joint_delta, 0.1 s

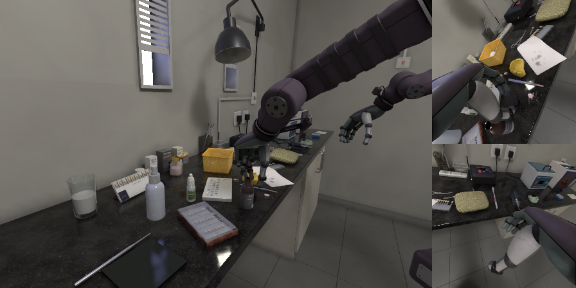R joints -27 20 10 110 -39 31 63, 555 69 880, -14 32 -94, 99 10 -12, 83, tips 15 -7 140, 21 91 141, 4 91 141, -13 92 136, -27 94 121. L joints 16 -9 -23 117 1 27 -36, 380 551 818, 0 0 -100, -98 -21 0, 36, tips 15 -16 140, 23 -67 140, 6 -68 140, -9 -32 70, -22 -32 63. Torso joints 305. Camera -154 770 1055, 95 -19 -23, -19 -98 2

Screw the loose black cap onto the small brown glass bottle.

R697486673514800425264485t500507500i500494500m500492500r500491500l500492500 L492511483502523488475501t500500500i500500500m500500500r500500499l500500499
